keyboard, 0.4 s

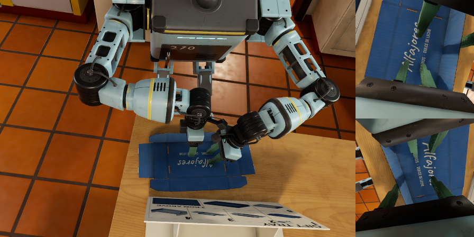R 120 893 522, 0 100 -3, 6 -3 -100, 80. L 196 925 488, -43 90 -4, -7 1 100, 30. Base. Camera 942, 7 82 57, 100 -9 0

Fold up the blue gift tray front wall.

R> d1 f3 s10 x1
